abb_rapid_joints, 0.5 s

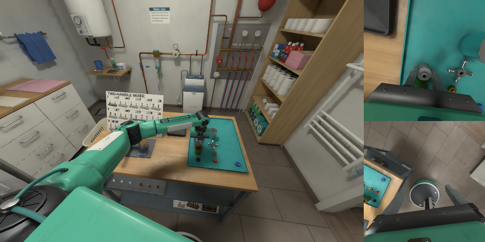R joints 100 83 -81 123 -79 105 -103, 420 -422 1141, 0 0 -100, -57 -82 0, 110. L joints 64 23 -75 78 66 -89 68, 653 104 851, 0 0 -100, 27 -96 0, 35. Torso joints 678. Base. Camera 135 28 1478, 71 26 -65, 35 -94 0
T_ROB_R: MoveAbsJ [99.6,83.0,-80.8,123.3,-78.6,104.6,-103.4], vmax, fine, tool0;
T_ROB_R: g_MoveTo 110.0;
T_ROB_L: MoveAbsJ [63.7,22.7,-75.0,78.2,65.5,-88.9,68.3], vmax, fine, tool0;
T_ROB_L: g_MoveTo 34.9;
Set_torso [678.1];
Set_base [0.0,0.0,0.0];

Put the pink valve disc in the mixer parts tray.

T_ROB_L: MoveAbsJ [63.9,22.7,-74.9,78.2,65.6,-89.1,68.3], vmax, fine, tool0;
T_ROB_L: g_MoveTo 55.9;
Set_base [-0.1,0.0,0.0];
